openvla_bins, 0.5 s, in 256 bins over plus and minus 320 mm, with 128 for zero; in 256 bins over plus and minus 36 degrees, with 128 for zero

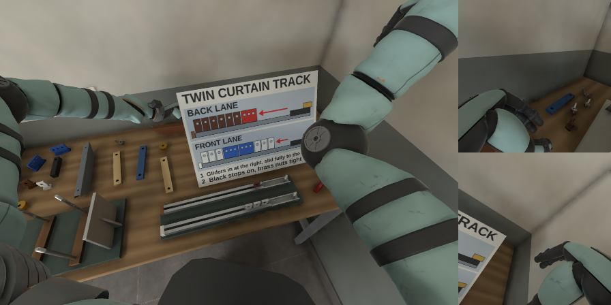R 312 -195 356, 2 62 79, 20 -77 60, 81, tips 13 -10 103, 18 89 104, 3 89 105. L -131 -120 671, 78 51 36, -19 74 -65, 18, tips 13 -24 105, 18 -55 105, 3 -55 105. Base. Head 12 46. Camera 545, -2 -62 -79

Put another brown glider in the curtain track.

128 128 128 128 128 128 255 128 128 128 128 128 128 128 128 128 135 127 131 128 128 128 57 128 128 128 128 128 128 128 128 128 128 128 128 128 128
